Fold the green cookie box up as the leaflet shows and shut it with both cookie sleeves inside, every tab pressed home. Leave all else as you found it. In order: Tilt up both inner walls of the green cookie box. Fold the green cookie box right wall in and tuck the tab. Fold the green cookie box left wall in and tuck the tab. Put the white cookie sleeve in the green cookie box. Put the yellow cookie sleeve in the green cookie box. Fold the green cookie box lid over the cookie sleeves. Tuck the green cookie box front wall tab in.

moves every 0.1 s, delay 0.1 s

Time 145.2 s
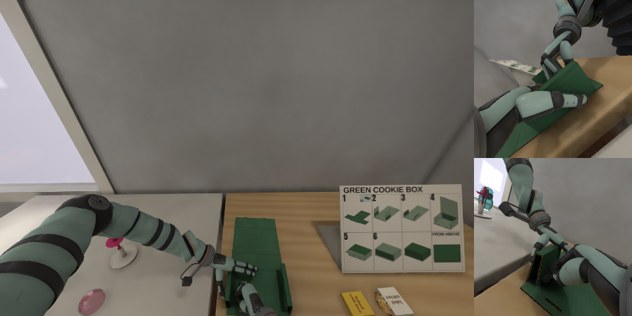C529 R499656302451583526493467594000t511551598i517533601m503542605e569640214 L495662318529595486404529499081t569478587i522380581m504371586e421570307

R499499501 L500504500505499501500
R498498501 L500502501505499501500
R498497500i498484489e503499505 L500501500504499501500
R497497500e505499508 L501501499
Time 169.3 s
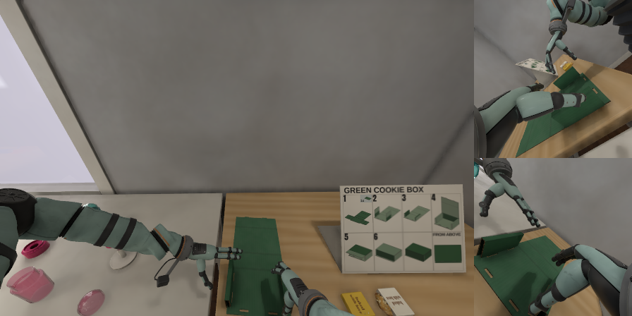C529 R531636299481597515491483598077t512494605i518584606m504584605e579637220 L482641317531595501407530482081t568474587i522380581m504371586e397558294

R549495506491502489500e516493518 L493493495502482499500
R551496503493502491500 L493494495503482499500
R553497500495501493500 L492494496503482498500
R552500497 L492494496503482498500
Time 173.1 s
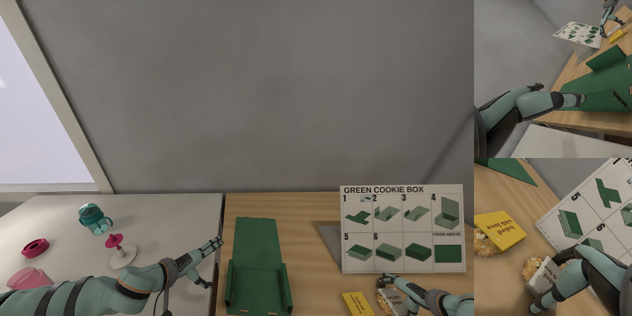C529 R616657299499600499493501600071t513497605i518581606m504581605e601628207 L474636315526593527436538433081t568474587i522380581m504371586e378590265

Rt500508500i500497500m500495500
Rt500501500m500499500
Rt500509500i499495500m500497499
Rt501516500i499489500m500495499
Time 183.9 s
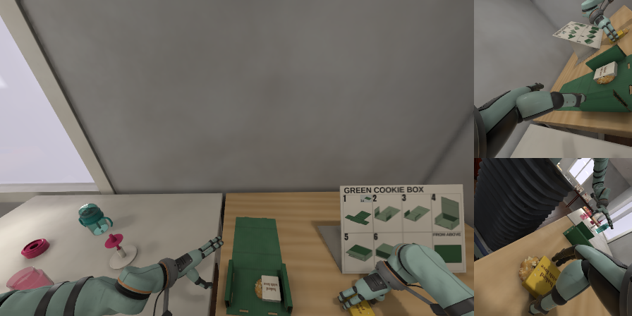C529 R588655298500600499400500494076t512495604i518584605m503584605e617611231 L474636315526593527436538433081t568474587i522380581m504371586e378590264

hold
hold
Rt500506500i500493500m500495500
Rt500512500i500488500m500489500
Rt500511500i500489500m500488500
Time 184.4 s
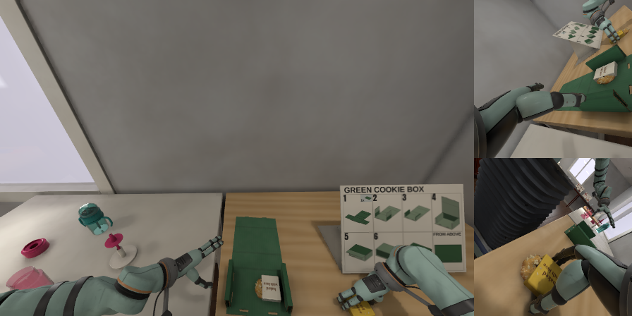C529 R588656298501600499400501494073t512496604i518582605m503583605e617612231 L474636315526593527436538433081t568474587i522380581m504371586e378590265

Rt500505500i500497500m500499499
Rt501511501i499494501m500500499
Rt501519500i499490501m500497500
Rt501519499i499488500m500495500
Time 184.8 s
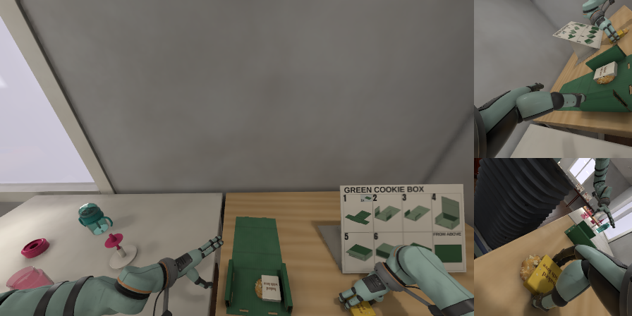C529 R588656298501600499400501494060t513504605i518576605m503577605e617612231 L474636315526593527436538433081t568474587i522380581m504371586e378590264

Rt501519499i500485500m500493500
Ri500485499
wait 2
R500476499
R498454499501501500500
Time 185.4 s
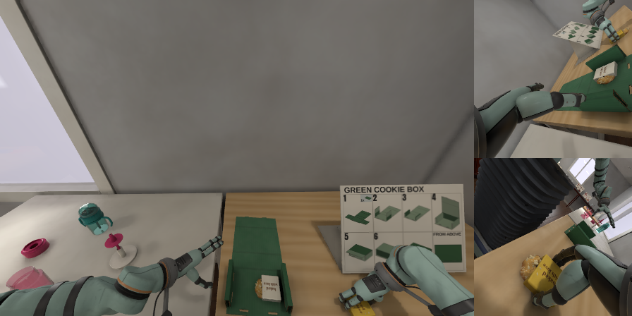C529 R588655298501600499400500494058t513504605i518575605m503576605e618610231 L474636315526593527436538433081t568474587i522380581m504371586e378590264

R490453501500506500500
R482461503500513500500
R477476504500517501500e500500499
R476490503500518501500e495509497
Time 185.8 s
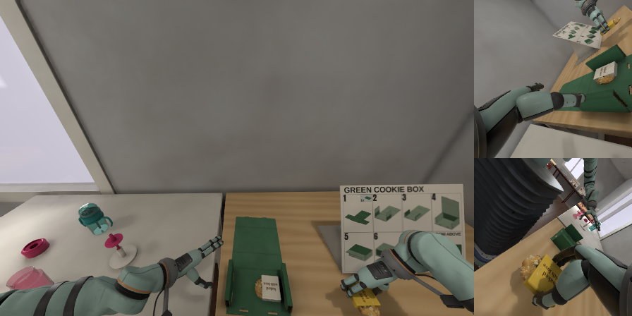C529 R584639299501600499400501504058t513504605i518575605m503575605e623603231 L474636315526593527436538433081t568474587i522380581m504371586e378590265

R476497502500519501500e493511496
R476498502500519500500e493511496
R477498502500519500500
R477498502501518501500
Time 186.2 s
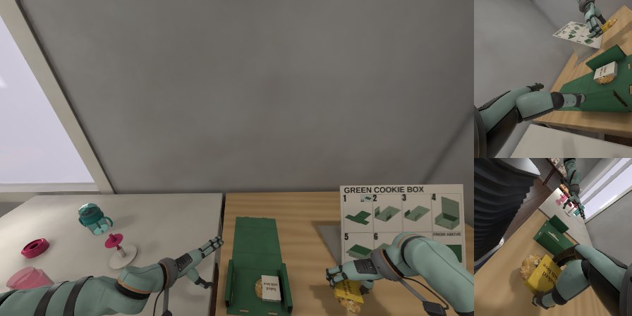C529 R574637301501600498405502531058t513504605i518575605m503575605e620608229 L474636315526593527436538433081t568474587i522380581m504371586e378590265

R477497502501518501500
R476497502500519500500
R475498503500519500500
R476499503501519500500e486514506
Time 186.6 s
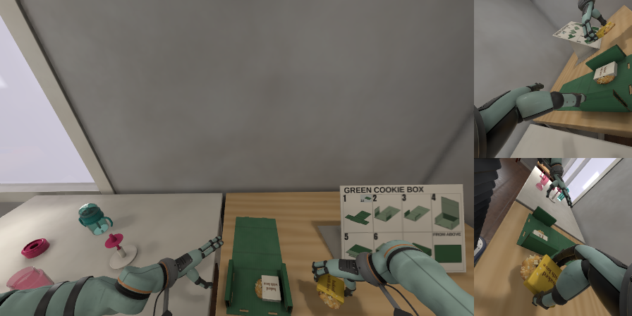C529 R564636302500600498418501557058t513504605i518575605m503575605e618611230 L474636315526593527436538433081t568474587i522380581m504371586e378590265

R477498502501519500500e484515506
R477498501500518500500e483514509
R476498502500518500500
R475498503501519500500
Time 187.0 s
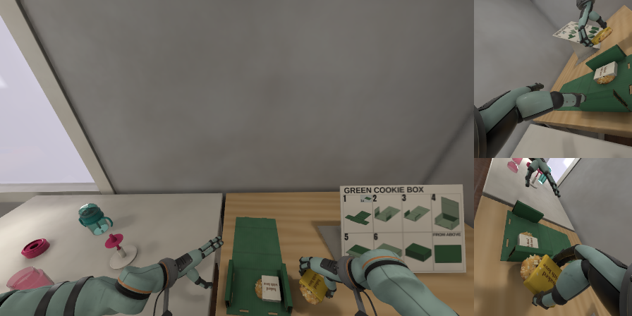C529 R553636303500600498437501578058t513504605i518574605m503575605e611617233 L474636315526593527436538433081t568474587i522380581m504371586e379590265

R476498503501519500500
R477498502500519501500
R477499502500519500500
R477498503500519500500t500519499i499487500
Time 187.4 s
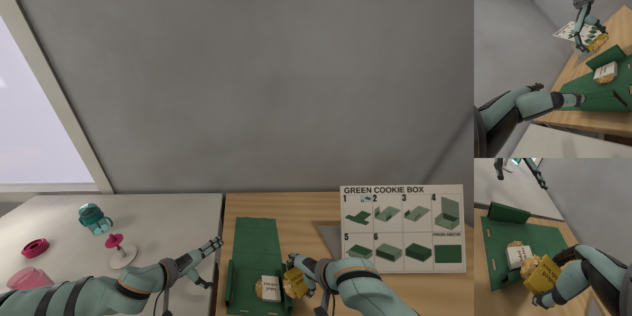C529 R543636305500600499462501593058t513504605i518574605m503575605e601623239 L474636315526593527436538433081t568474587i522380581m504371586e379590265

R478497503500518500500
R478498503500518500500
R477505503500519500500
R477513502501517500500
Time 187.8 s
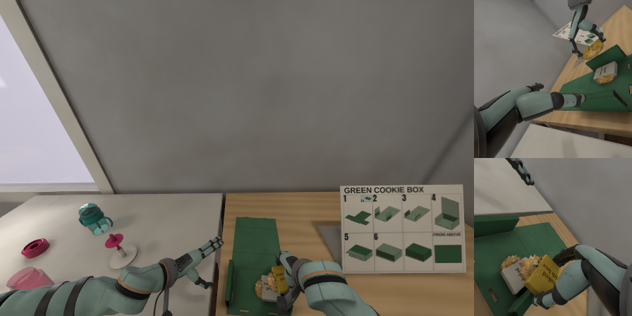C529 R533636307499600498490502599058t512504605i518575606m503576605e586629245 L474636315526593527436538433081t568474587i522380581m504371586e379590265

R485523501501511500500
R493529500
R499526499500501500500
R501519498
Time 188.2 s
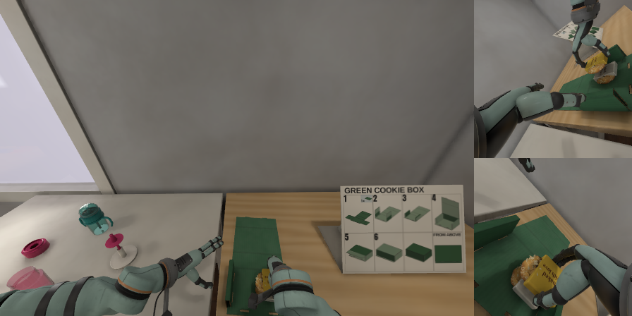C529 R526646308499600499508501600058t512504605i518575606m503576605e579632244 L474636315526593527436538433081t568474587i522380581m504371586e379590265

R501510498
hold
hold
hold
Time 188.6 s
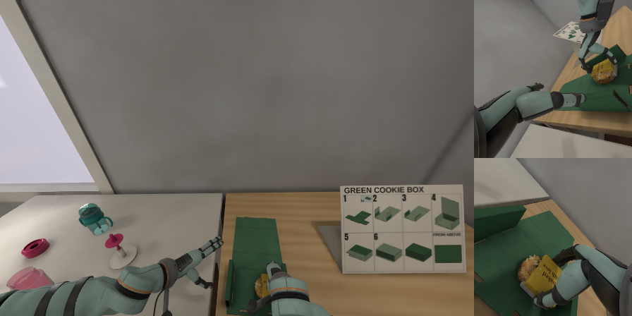C529 R526651307500600499508501600058t512504605i518575606m503576605e580632242 L474636315526593527436538433081t568474587i522380581m504371586e379590265

R501500500
R501501501501501501500
R500500501
R500500500500500500500
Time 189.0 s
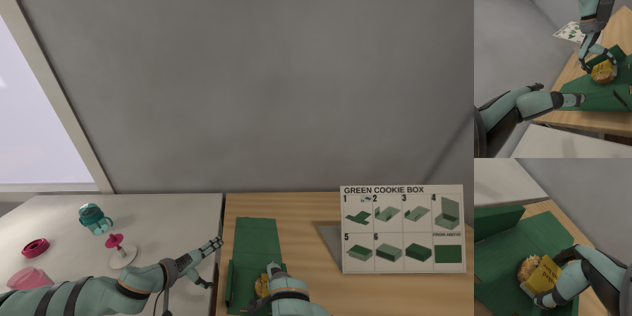C529 R526652308499600500509501600058t512504605i518575606m503576605e581632243 L474636315526593527436538433081t568474587i522380581m504371586e379590265

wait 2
Rt501510500i500493500m500497500
Rt500501500i500500501m500500501
Rt500499500i500501500m500501500
Rt500499500i500501500m500502500
Rt500499500i500502499m500502499
R501499499t500498500i500503500m500503500
Rt501494500i500506500m500506500
hold
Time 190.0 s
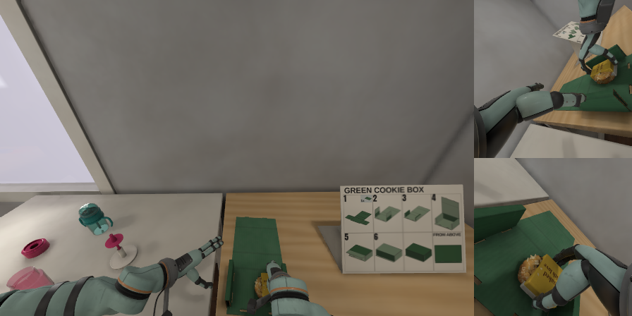C529 R526652308499600499508501600066t512500605i518579605m503579605e581632243 L474636315526593527436538433081t568474587i522380581m504371586e379590265

hold
hold
hold
hold
R500490499
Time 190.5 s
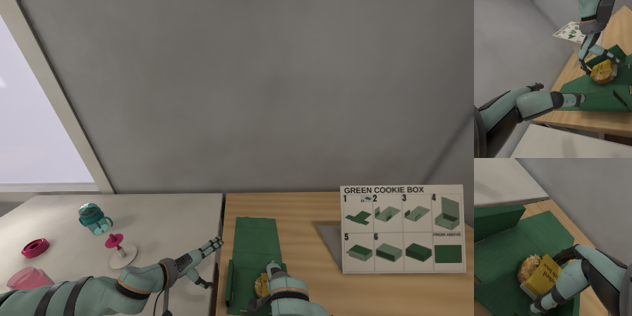C529 R526652308499600499508501600075t512496605i518583605m503584605e581632243 L474636315526593527436538433081t568474587i522380581m504371586e379590265

R500475500e491500506
R499467506e486499513
R498468515e483496520
R498471524
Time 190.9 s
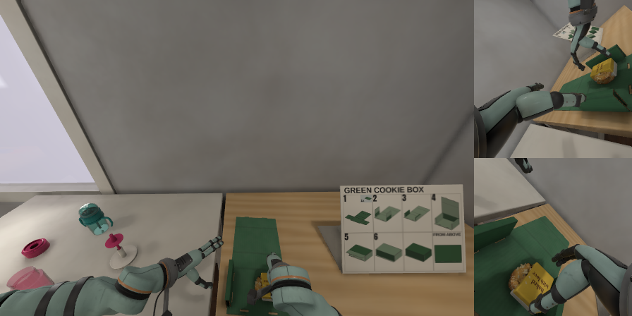C529 R525642310499600499508501600075t513496605i518583606m503584605e577632245 L474636315526593527436538433081t568474587i522380581m504371586e379590265

R498474529e488487529
R498481523e496486526
R500491510e501491513
R501497501
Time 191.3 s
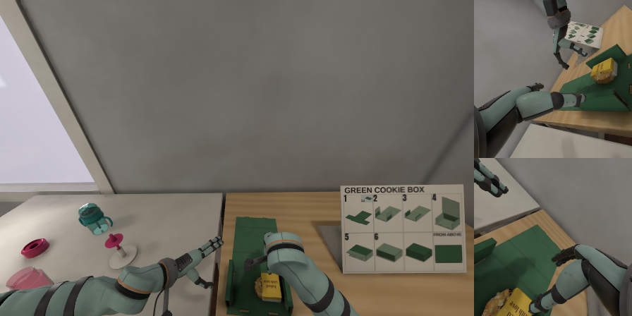C529 R524633321499600499508501600075t513496605i518583605m503584605e572627256 L474636315526593527436538433081t568474587i522380581m504371586e379590264

hold
hold
Rt504502501i500503499
Rt528519500i501513495m500508499
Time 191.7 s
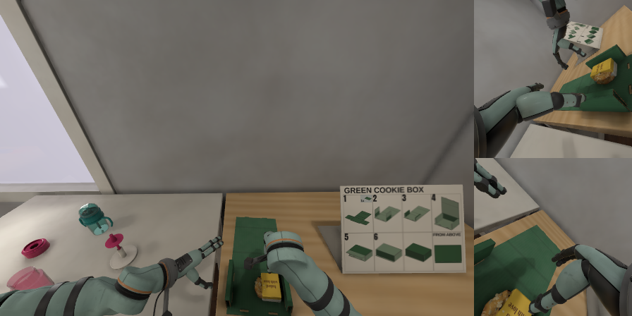C529 R524633321499600499508501600075t513496605i518583605m503584605e572627257 L474636315526593527436538433081t568474587i522380581m504371586e379590265

Rt547543489i503523489m500517498
Rt543563472i504529482m501536487
Rt514570461i504525481m501533485
Rt491553467m501524484
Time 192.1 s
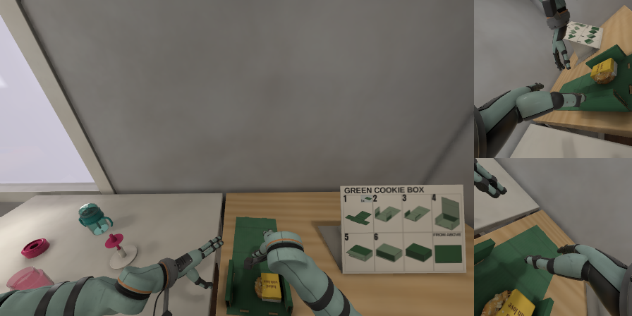C529 R524633321499600499508501600054t564545589i521610592m503611599e572627257 L474636315526593527436538433081t568474587i522380581m504371586e379590264

Rt483529482i501506493m500511491
Rt491509495i500499500m500504496
Rt496502500i499485509m500493506
Rt500499502i498465512m500472514
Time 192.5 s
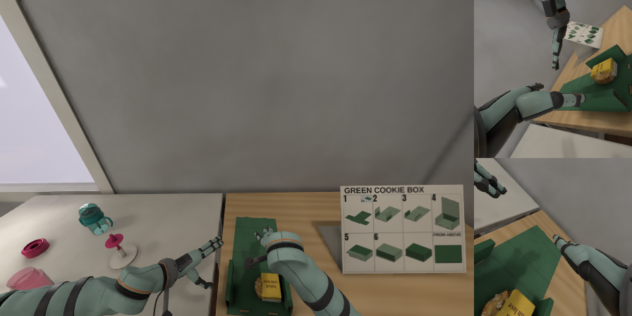C529 R524633321499600499508501600026t552584564i522618584m504627587e572627257 L474636315526593527436538433081t568474587i522380581m504371586e379590264

Rt502497503i498457505m500454509
Rt501497502i498465496m500456500
Ri499483495
Rt501498501i500493496
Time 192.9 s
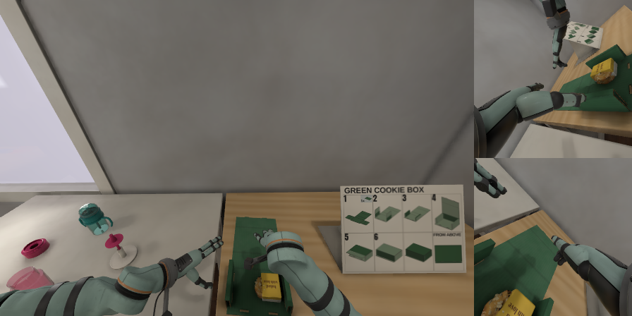C529 R524633321499600499508501600000t552582566i520571590m504578597e572627257 L474636315526593527436538433081t568474587i522380581m504371586e379590264

Rm500495497
Ri500499499
Lt482517513i497520518m500533518
Rt501500500 Lt455531517i496528521
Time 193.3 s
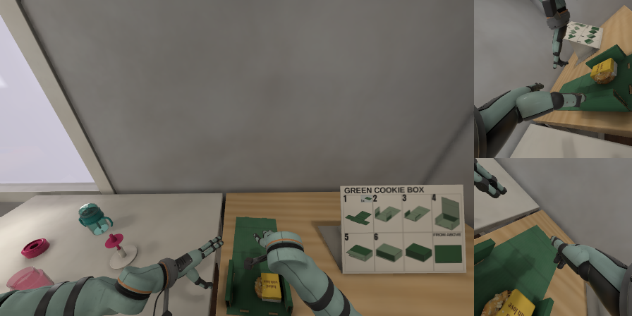C529 R524633321499600499508501600000t553580567i520568588m504571593e572627257 L474636315526593527436538433081t568475588i522380582m504372587e379590264

Lt448530513i496525517
Lt466521503i498513507m500514504
Lt485510499i499505502
Lt495505499
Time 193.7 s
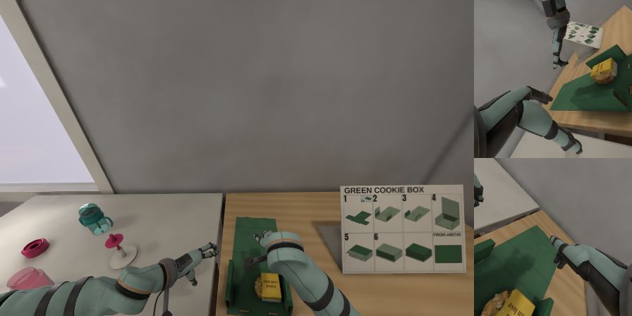C529 R524633321499600499508501600000t554580567i520568588m504571593e572627257 L474636315526593527436538433081t518508604i518410604m504407605e379590264

Lt495502499
hold
hold
hold
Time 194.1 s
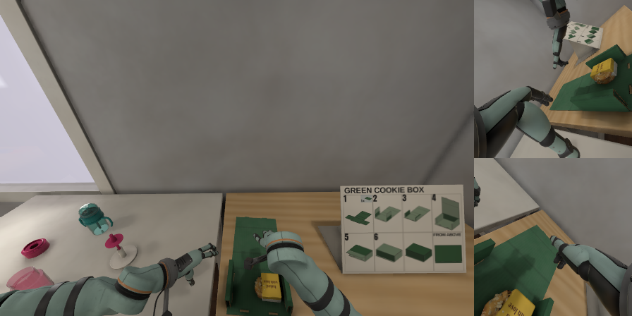C529 R524633321499600499508501600000t554580567i520568588m504571593e572627257 L474636315526593527436538433081t513511603i518411604m504410605e379590264

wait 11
R496502519507497503500 L511498497502493499500t500492502i500505501m500503500
R491505539513494506500 L520497495504487498500t500490502i500508501m500506500
R492505546515492508500 L525497493505485497500t500491501i500508501
R492504545516492508500 L526497493505485497500t500495500i500506500m500505500
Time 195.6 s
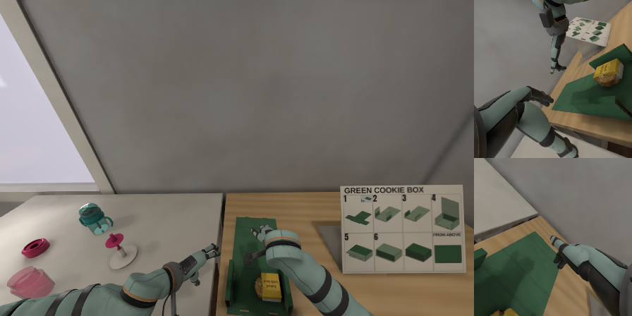C529 R522634330495600508504492600000t554580567i520568588m504570593e577623261 L478636314525591532444541428078t512505604i518416605m504413605e383599264

R491503545517492508500 L527497493505485497500t500496500i500505500m500505500
R491503545517492508500e507486513 L528498493505485498500t500496500i500505500m500505500e545546491
R494509546515493508500e501487514 L533503493504487498500t500495500i500505500m500505500
R496516546512494507500e492489514 L538510493503491498500t500495500i500505500m499505500
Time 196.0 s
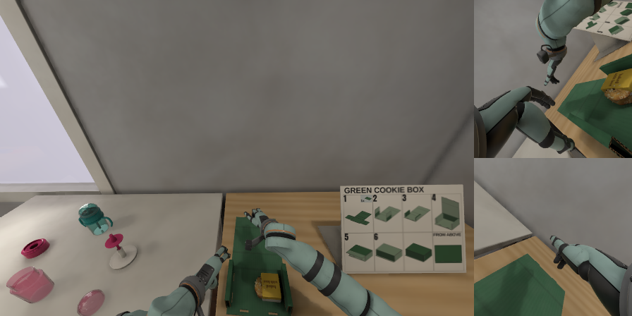C529 R517637351483594529495470595000t554580567i520568588m504570593e581616267 L489635312520588543463548420065t513499605i518423605m504419605e400621259

R499525542508496504500e484491515 L538519494502495499500t500495500i500505500m499505500
R503532537e477491515 L533526496t500495500i500505500m500505500
R502535531e470491514 L519530499t500496500i500505500m500505500
R500534525e465491513 L506530500t500496500i500505500m500505500
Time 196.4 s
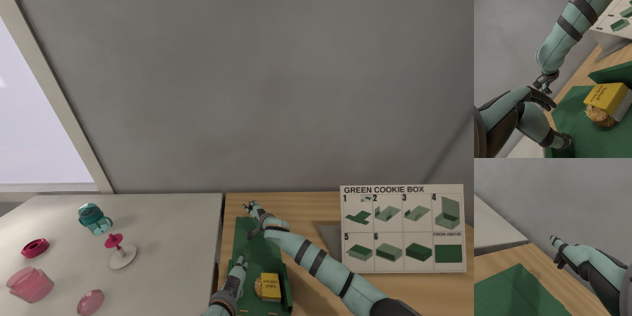C529 R516648370475589538492459591000t554580567i520568588m504570593e574612274 L504644310517586548471551419053t513493605i518430605m503425605e418632256

R500530513e470496507 L500525499t500496500i500505500m500505500
R501523502e479501501 L499518499t500496500i500505500m500505500
R501515497e487502498 L499511500t500496500i500505500m500505500
R501509497e493502499 L500510502t500498501i500505500m500505500
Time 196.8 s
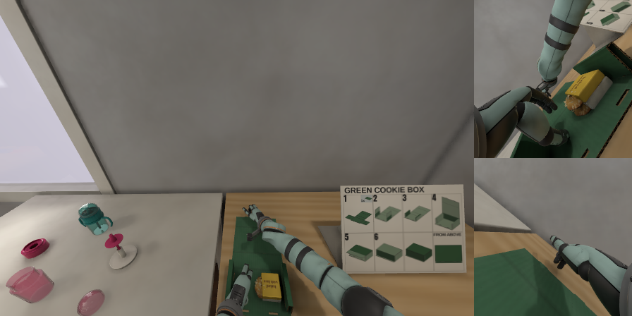C529 R517661377475589538491459591000t554580567i520568588m504570593e563610277 L506654310518586548471551419038t512485604i518436605m503431605e419632256

R501505499 Lt500500501i500505500m500505500
Lt500502502i500505500m500505500
Lt500503502i500505500m500505500
Lt500503502i500505500m500505500
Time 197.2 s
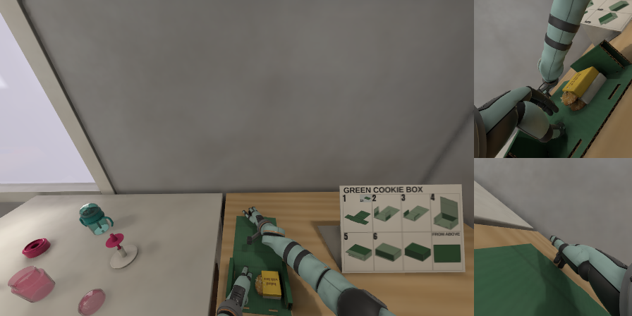C529 R517663377475589539492458590000t554580567i520568588m504571592e561611277 L506656311518586547471551419021t513474603i517442605m503437605e419632257

R501501500m500499502 Lt499502502i500505500m500505500
Li500505500m500505500
Lt499502502i500505500m500505500
Lt499501502i500506500m500505500
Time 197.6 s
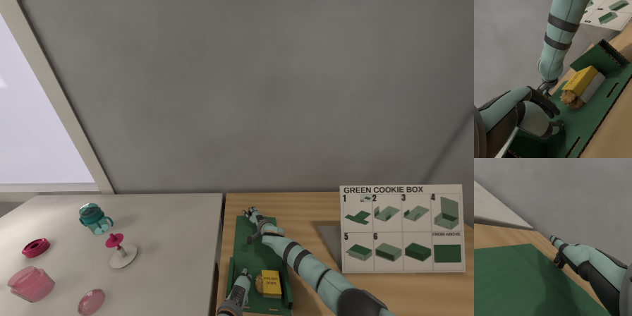C529 R517663377475589539492458590000t554580567i520568588m504571592e561611277 L506656311518586547471551419011t513469603i517448605m503443605e419632257

Rm500499503 Lt500501501i500506500m500505500
Lt500500501i500506500m500505500
Rm499500503 L499504501t499499501i500505500m500506500
L499505501m500506500
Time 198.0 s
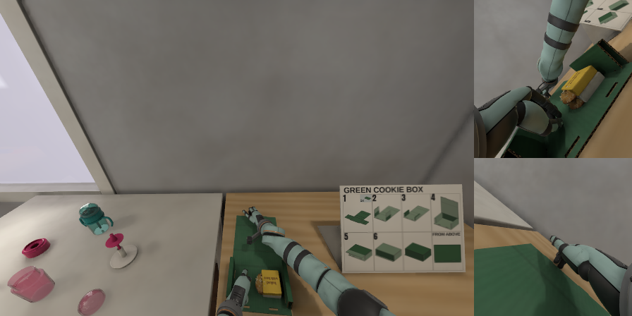C529 R517663377475589539492458590000t554580567i520568588m504570593e561611277 L506656311518586548471551419002t513466604i518455606m503450606e419632257

L500505501t499500501i500503499m500506500
L500505501t499503501i500505499m500501500
L500506501t501494498i499511496m500503498
L499506502t503481490i498521490m501508495
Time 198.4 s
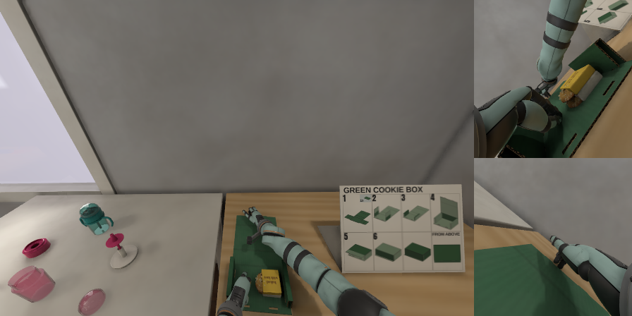C529 R517663377475588539492458590000t554580567i520568588m504571593e561611278 L506657311518586548471551419000t513461603i518454607m503455606e419632257

Lt506470479i496529483m501513492
Lt507470478i496530481m501513492
L499504501t506474483i497524486m500510495
Lt505480488i497520489m501508496
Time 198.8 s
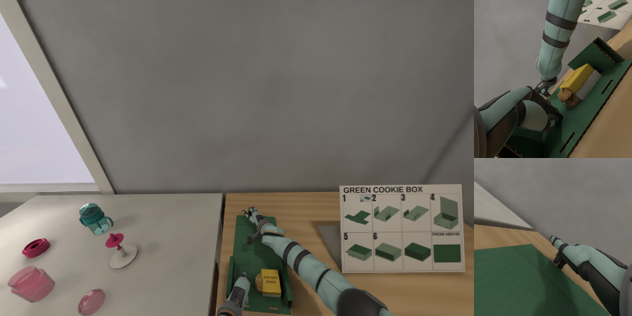C529 R517663377475588539492457590000t554580567i520568588m504570593e561611277 L506658311518586548471551419000t511457601i518460605m503457604e419632256

L499505500t505485492i497517491m502506497
L499506500t504491495i498513493m502504498
Lt503495498i498510495m501503499
L500507500t502500500i498507497m500501500
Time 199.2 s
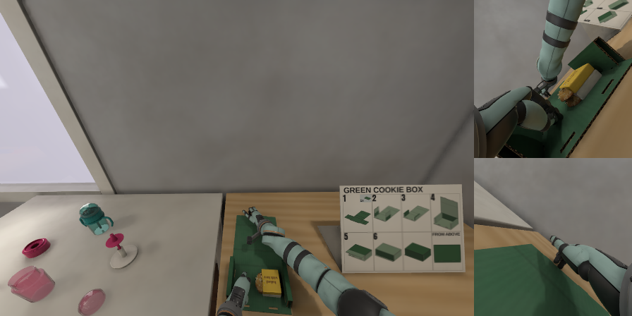C529 R517663377475588539492457590000t554580567i520568588m504571593e561611277 L506658311518586548471552419000t512455600i518460605m503457604e419632256

Rm500500501 L500507500499500501500t501504502i498505498m500500501
hold
Rm500500501
hold
hold
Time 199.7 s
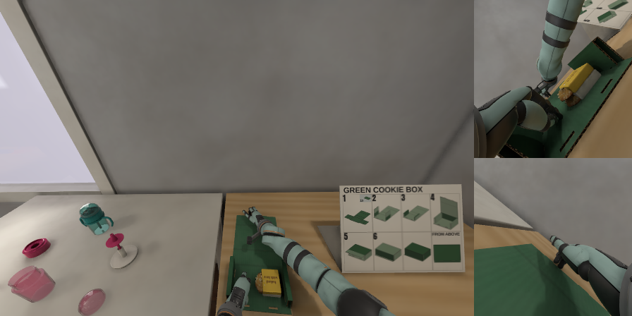C529 R517663377475589539492458590000t554580567i520568588m504571593e561611278 L506658311518585549471552420000t511457601i518459605m503456604e419632256

Rm500500502
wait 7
L500507501
hold
hold
hold
hold
Rm499499502
hold
hold
hold
hold
hold
hold
Rm500500502
R501502499
R501502497
R500501496499501500500m500499501
R500501496
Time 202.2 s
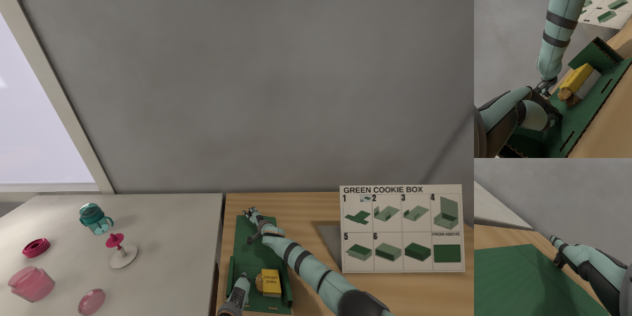C529 R517663376475589539492458590000t554580567i520568588m504573595e562611277 L506658311518585549471552420000t511457601i518459605m503456604e419632256

R500501496
R500501496m501495499
R500500497m501494499
Rm501492498
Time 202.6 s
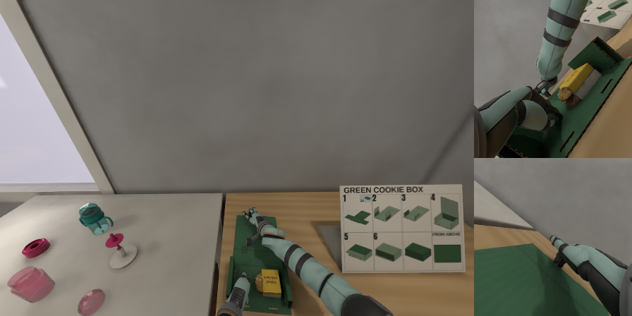C529 R517663375476589539492458590000t554580567i520568588m504576595e563613275 L506658311518586549471552420000t511457601i518459605m503456604e419632256

R500500498m500491498
Rm500490497
Rm500489497
Rm501488496
R500497497
R500494496m501487496
R500491495m500486495
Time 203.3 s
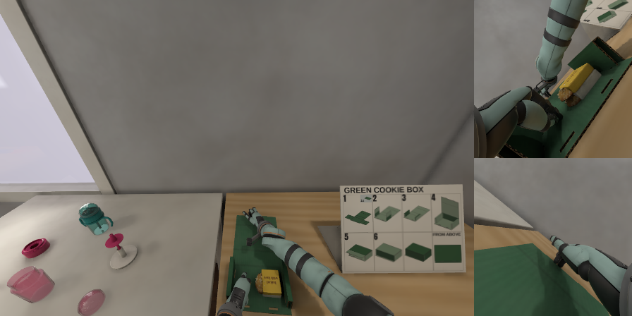C529 R517663374476589539492458591000t554580567i520568588m504575595e564613275 L506658311518586549471552420000t511457601i518459605m503456604e419632255

R500491495
R499494496m501485494
R499497496m501484493
Rm502483493
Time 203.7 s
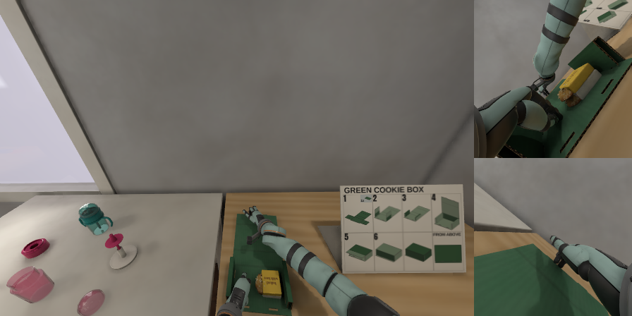C529 R517660374476589539492459591000t554580567i520568588m503575595e566613275 L506658310518586549471552420000t511457601i518459605m503457604e419632255

Rm502483492
R499498496m502482492
R499493494m501482492
R499489493
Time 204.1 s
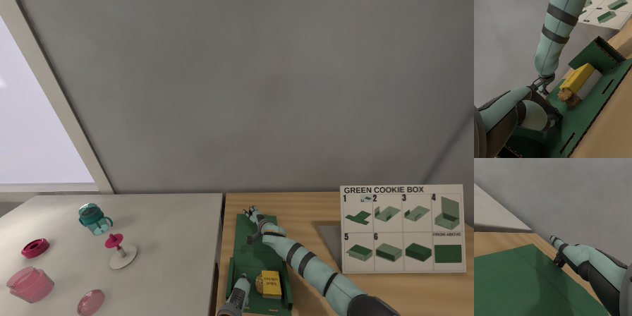C529 R517660374476589539493459591000t554580567i520568588m504574594e566613275 L506658310518586549471552419000t511457601i518460605m503457604e419632255

R499489491m501481491
R499489489
R500489491m500499500
R499491493m499511506
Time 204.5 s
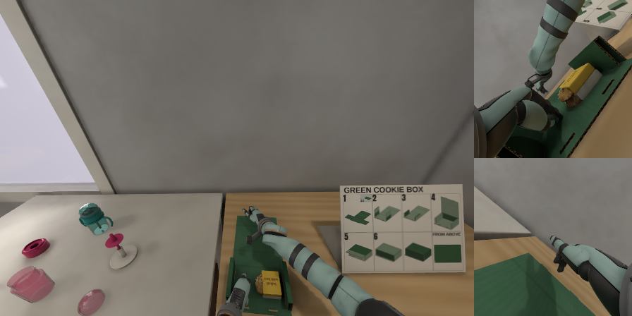C529 R517654371476589539492458591000t554580567i520568588m505557586e571614273 L506658311518586549471552420000t511457601i518459605m503457604e419632256

R498493492m499512506
R499493490m499508504
R500494489
R500493492499500500500
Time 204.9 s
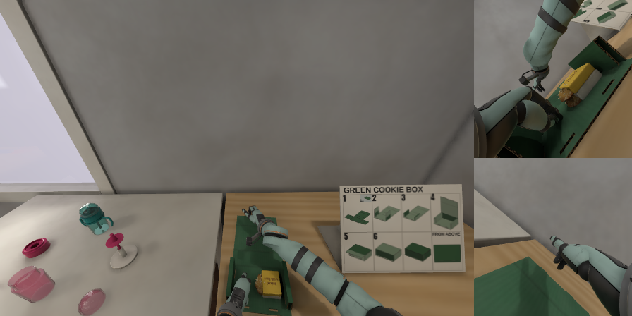C529 R516651367476589539492458591000t554580567i520568588m504569593e574617270 L506658311518586549471552419000t511457601i518460605m503457604e419632256

R500487496496500500500m500501500e507493504
R500481503493500500500e507484513
R501476513490500499500
R501478516489500499500
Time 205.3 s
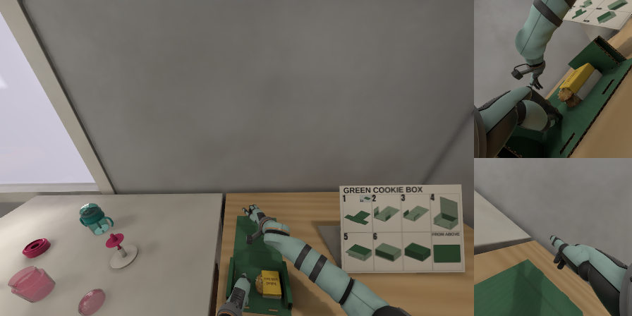C529 R516647366476591534493463593000t554580567i520568588m504570594e576614273 L506658311518586549471552420000t511457601i518460605m503457604e419632256

R501487510493500500500
R500495503
hold
hold
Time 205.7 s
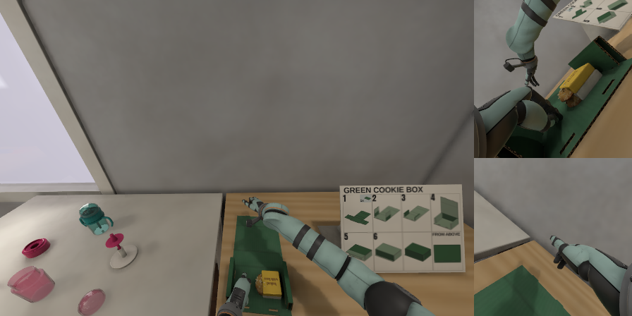C529 R516641369476594524492473596000t554580567i520568588m504571593e575607279 L506658311518586549471552419000t511457601i518460605m503457604e419632256

hold
hold
R500500501
hold
R500500501
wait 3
Rt504495503i500501504
Rt510475516i499507512m500504504
Rt500448531i499515516m500510509
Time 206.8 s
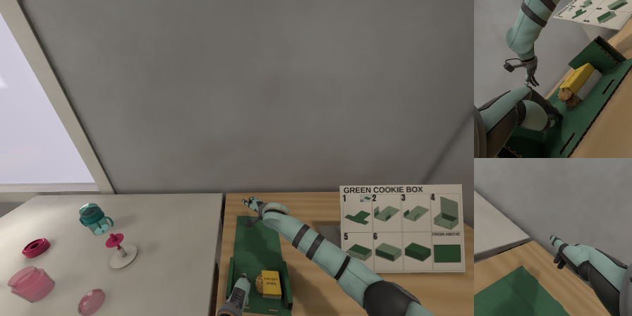C529 R516641370476594525492473596000t556578569i519569591m504571594e574606279 L506658311518586549471552419000t511457601i518460605m503457604e419632256

Rt472428533i498515511m500516510
Rt456433521i499512504m500514507
Rt461456507
Rt479477498
